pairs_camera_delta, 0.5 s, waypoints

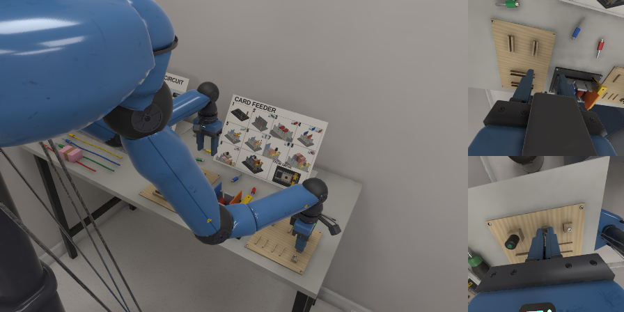R 213 282 1055, -5 82 56, -50 47 -73, 8. L -99 -26 1231, -6 82 57, 86 33 -39, 50. Base. Camera 855, 5 -82 -57

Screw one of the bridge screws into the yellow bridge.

R: position x=-11 y=-45 z=-16 grip=-8 | L: position x=+0 y=+0 z=+0 rotation rx=+0.0 ry=+0.0 rz=+0.0 | base forward=+0 left=+0 turn_left=+0.0
